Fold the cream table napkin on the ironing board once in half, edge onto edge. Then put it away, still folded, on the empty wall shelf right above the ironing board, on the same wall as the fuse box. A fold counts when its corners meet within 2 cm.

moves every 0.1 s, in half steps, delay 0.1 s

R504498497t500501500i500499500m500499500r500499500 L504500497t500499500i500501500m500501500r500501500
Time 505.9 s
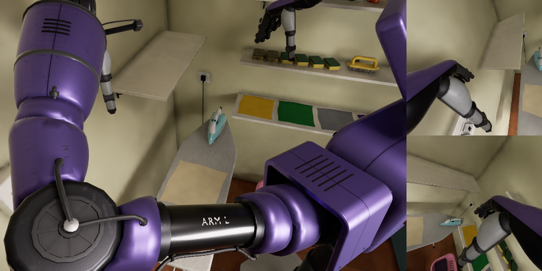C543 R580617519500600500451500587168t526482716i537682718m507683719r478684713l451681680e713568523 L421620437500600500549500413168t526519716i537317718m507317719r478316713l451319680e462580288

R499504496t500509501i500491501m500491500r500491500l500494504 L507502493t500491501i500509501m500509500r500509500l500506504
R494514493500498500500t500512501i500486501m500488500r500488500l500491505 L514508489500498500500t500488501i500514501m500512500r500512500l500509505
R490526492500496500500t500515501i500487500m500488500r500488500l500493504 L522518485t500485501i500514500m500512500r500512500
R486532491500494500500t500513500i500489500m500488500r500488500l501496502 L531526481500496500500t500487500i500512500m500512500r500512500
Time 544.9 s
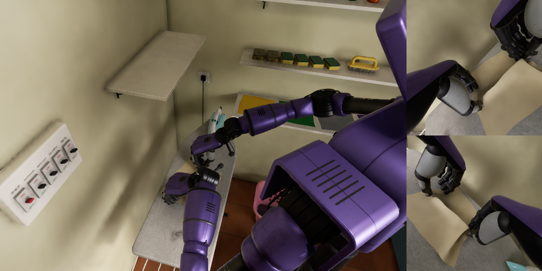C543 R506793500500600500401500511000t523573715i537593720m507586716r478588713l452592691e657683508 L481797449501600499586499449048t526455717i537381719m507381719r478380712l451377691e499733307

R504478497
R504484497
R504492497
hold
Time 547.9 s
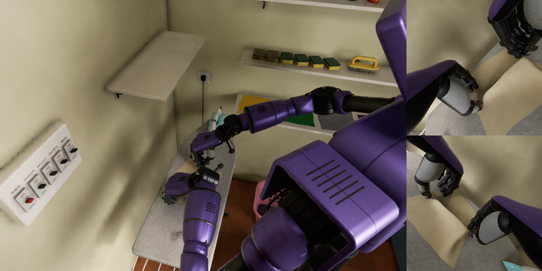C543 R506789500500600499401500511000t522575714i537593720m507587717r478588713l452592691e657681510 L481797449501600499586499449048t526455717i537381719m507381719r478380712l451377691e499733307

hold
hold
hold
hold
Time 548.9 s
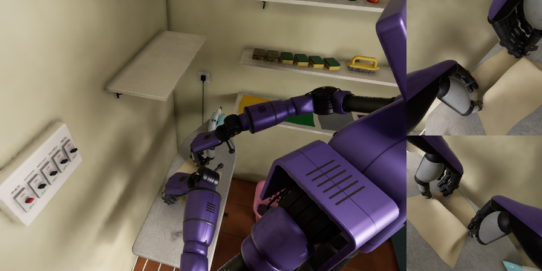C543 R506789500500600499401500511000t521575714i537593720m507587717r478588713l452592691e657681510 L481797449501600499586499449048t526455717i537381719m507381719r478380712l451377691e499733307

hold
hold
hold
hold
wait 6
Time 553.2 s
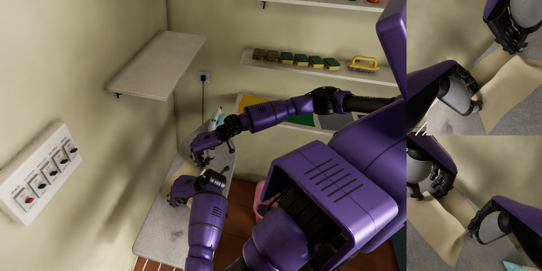C543 R506789500500600499401500511000t522572716i538591720m507588718r478588713l452592691e657681510 L488796445501600500586499449047t526455717i537381719m507381719r478380712l451377691e502734304

L502468502
L502468502
L500472500e486498533
L500480500
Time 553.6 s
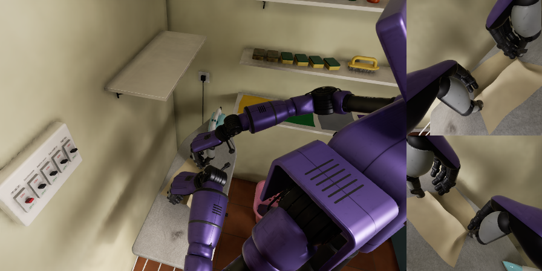C543 R506789500500600499401500511000t522572716i538591720m507588718r478588713l452592691e657681510 L489790446501600500586499450047t526455717i537381719m507381719r478380712l451377691e501734305

hold
hold
hold
L502500498i500499500m500501500l500501500
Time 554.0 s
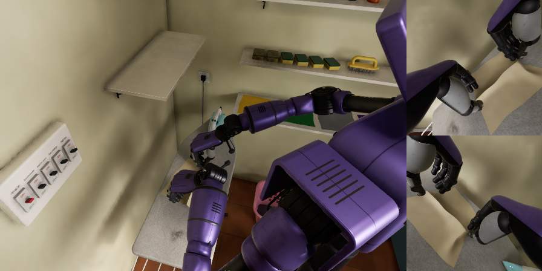C543 R506789500500600499401500511000t522572716i538591720m507588718r478588713l452592691e657681510 L489788446501600500586499450047t526455717i537381719m507381719r478380712l451377691e500733306

L502506498t500499500r500502500
L500514498t500496499i500501500
L500522498t501500500i500499500
L500524498t500497500i500501500m500501500
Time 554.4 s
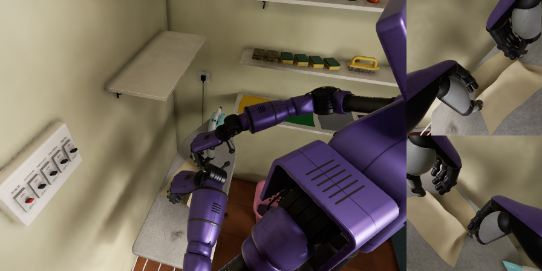C543 R506789500500600499401500511000t522572716i538591720m507588718r478588713l452592691e657681510 L488790446501600499586499450045t526453717i537381719m507382719r478382712l451378691e500733306

L499524496t500495499i499502499m500502499
L499522496t500493498i499504499m500502499
L500520498t500502500i500498500m499500500
L500516498t500501501i500499501m500500501
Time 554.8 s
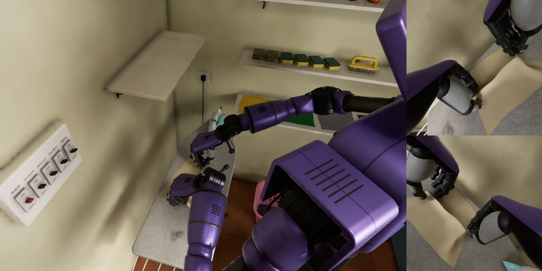C543 R506789500500600499401500511000t522572716i538591720m507588718r478588713l452592691e657681510 L488796446501600499586499449038t527448716i536383718m507384718r478382712l451378691e502734305

Lt500498500i500500501m500501500
Lt501494499i500502500r500504500l500504500
Lm500502499r500505500l500505500
Lt499506502i500501501m500498501r500499500l501499500
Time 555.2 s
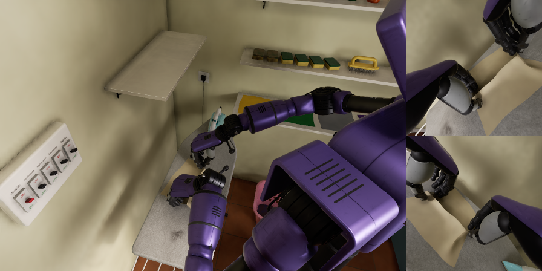C543 R506789500500600499401500511000t522572716i538591720m507588718r478588713l452592691e657681510 L488797446501600500586499449036t527446716i536383719m507385719r478384712l451380691e502734304

L503504495t499508502m500498501
L507504494l500497500
L511504492
L512506489i501500500
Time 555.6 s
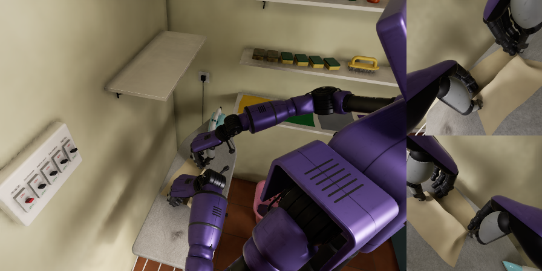C543 R506789500500600499401500511000t522572716i538591720m507588718r478588713l452592691e657681510 L488796446500600500586500450044t526453718i536382720m507383719r478382712l452379691e502734304

L514506489
L516506489
L516506491i500502499
L514506491i500503499
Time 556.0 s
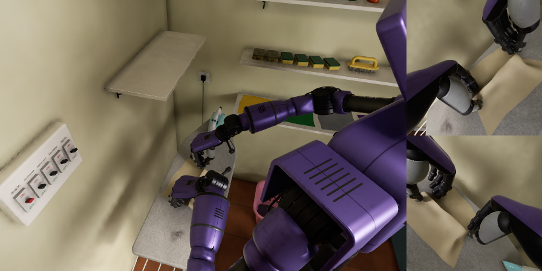C543 R506789500500600499401500511000t522572716i538591720m507588718r478588713l452592691e657681510 L490797445500600501586500450044t526452718i537381720m507383719r478382712l452379691e503735303

L513506491
L511504492t500504501i499501500
Lt500505501
hold
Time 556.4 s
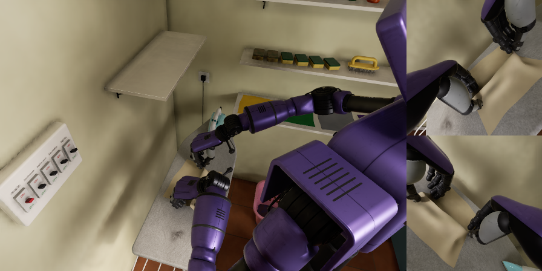C543 R506789500500600499401500511000t522572716i538591720m507588718r478588713l452592691e657681510 L492797444500600500586500450042t526451717i537383719m507383719r478382712l452379691e504735302

Lt500505501
hold
L503506495
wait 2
Lt501504500
hold
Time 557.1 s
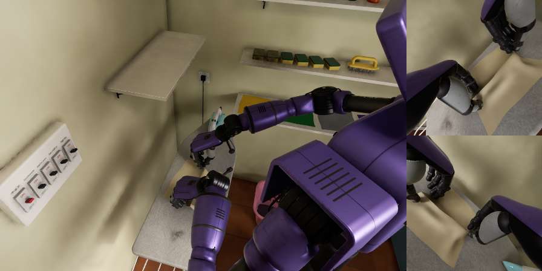C543 R506789500500600499401500511000t522572716i538591720m507588718r478588713l452592691e657681510 L492797444501600500586499450043t526453718i536384719m507383719r478382712l452379691e504735302

Lt501504500i501500500
hold
hold
Lt500502501
Lt499501501i500499500
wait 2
